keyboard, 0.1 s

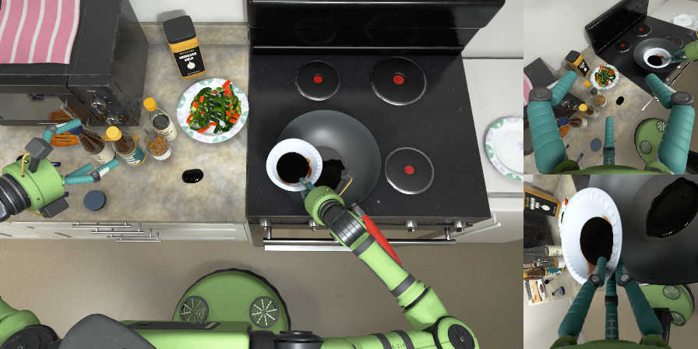R 111 959 273, -31 72 63, 94 33 8, 15. L -313 636 250, 55 50 67, 83 -26 -49, 102. Camera 1121, -1 95 30, 100 1 0

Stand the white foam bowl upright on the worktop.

R> a24 f1 s1 q3 x6
